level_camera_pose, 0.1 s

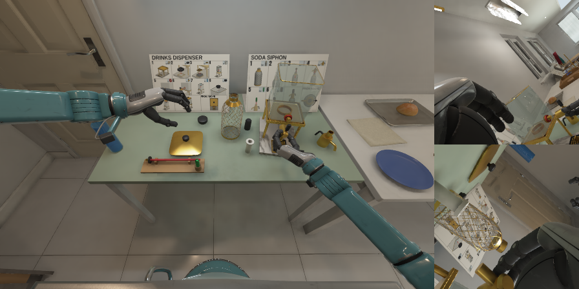R 250 441 415, 10 3 99, -98 -16 10, 16, tips 16 30 124, 24 58 125, 4 62 125. L -109 309 370, 63 75 21, -67 66 -33, 47, tips 15 -16 125, 21 -78 125, 4 -77 125. Base. Head 0 50. Camera 1368, 0 77 64, 100 0 0
R563610354510503599402484510016t500500500i500500500m500500500 L473577342563575521433566467047t500500500i500500500m500500500 B500500500 E500500

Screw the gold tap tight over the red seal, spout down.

R569613358516500599401495516001t504529488i496481491m500490496 L473577343563575521433566467046m500501500
